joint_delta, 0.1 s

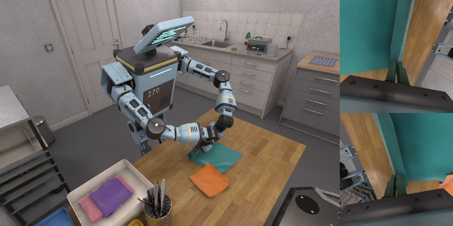R joints 71 2 -78 56 81 -98 -38, 405 -10 814, -50 0 -87, 87 1 -50, 5. L joints 90 22 -113 74 110 -78 -42, 399 150 813, -50 -1 -87, -87 -1 50, 6. Torso joints 495. Base. Camera 917 -710 1651, -61 58 -54, 71 70 -4

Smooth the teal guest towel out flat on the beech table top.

R504503504511504489508501 L508507503514502492507499 B500500500
